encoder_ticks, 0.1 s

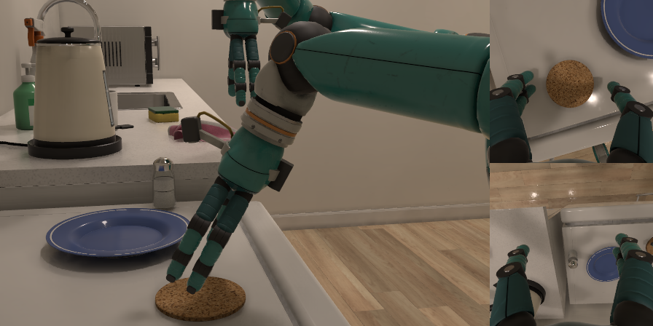R joints 115 64 -53 88 -81 115 144, 534 -207 195, 0 0 -100, 0 100 0, 126, tips 0 -75 146, 12 74 147, -12 74 147. L joints 104 61 -65 98 -107 76 -49, 636 141 55, 43 -11 -89, -34 -94 -5, 112, tips 0 65 146, 12 -64 147, -12 -64 147. Torso joints 382. Camera 695 717 286, -18 -96 -22, -98 18 0
3360,2772,1447,3046,1130,3355,3686,126,0,-75,146,12,74,147,-12,74,147,3235,2744,1307,3157,826,2912,1490,112,0,65,146,12,-64,147,-12,-64,147,382

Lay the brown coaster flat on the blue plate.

3360,2772,1447,3046,1130,3355,3686,126,0,-75,146,12,74,147,-12,74,147,3230,2743,1302,3161,813,2906,1493,119,0,69,146,12,-68,146,-12,-68,146,382
